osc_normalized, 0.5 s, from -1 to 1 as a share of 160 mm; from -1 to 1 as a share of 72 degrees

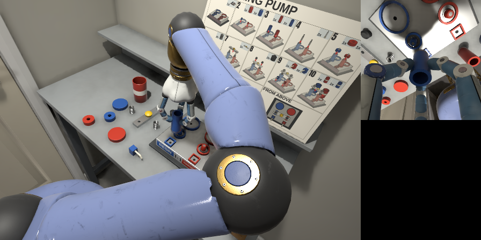R 475 -24 152, -1 0 -100, -96 -27 1, 25, tips 0 -20 146, 17 10 146, -18 11 145. Base. Camera 105 -231 589, 61 32 -73, 54 -84 8

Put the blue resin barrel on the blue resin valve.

[0.138, -0.009, -0.068, 0.003, -0.001, 0.108, 0.86, 0.000, 0.000, 0.000, 0.000, 0.000, 0.000, 0.000, 0.000, 0.000, 0.000, 0.000, 0.000]
